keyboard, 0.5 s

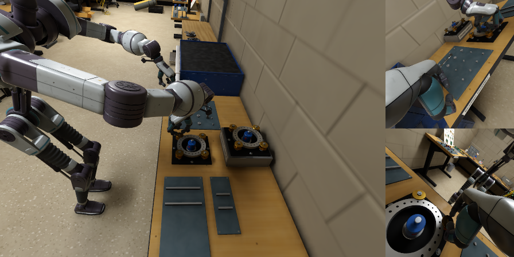R -14 701 739, 0 100 1, -96 0 -28, 6, tips 24 39 133, 26 77 136, 9 55 93. L -116 650 1124, 0 100 0, -93 0 37, 9, tips 24 -37 133, 27 -79 135, 8 -54 93. Base. Camera 1554, 6 66 75, 100 -8 0

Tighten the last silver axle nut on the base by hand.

R> x6 thumb 0 5 1 index 0 -5 0 L> x1
